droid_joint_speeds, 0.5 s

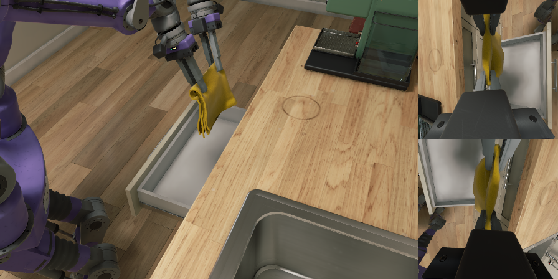R joints -28 11 108 -30 76 -11, 457 -26 927, 31 -31 -90, 64 -63 44, 11. L joints 0 24 102 33 80 -142, 531 45 929, 5 -54 -84, -67 60 -43, 10. Torso joints 259. Camera 187 -805 1532, 25 68 -69, 93 -36 -1

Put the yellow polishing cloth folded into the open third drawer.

[0.08, 0.40, 0.64, 0.05, -0.04, -0.08, 0.92, -0.03, 0.37, 0.53, -0.04, 0.00, 0.04, 0.93, 0.000]
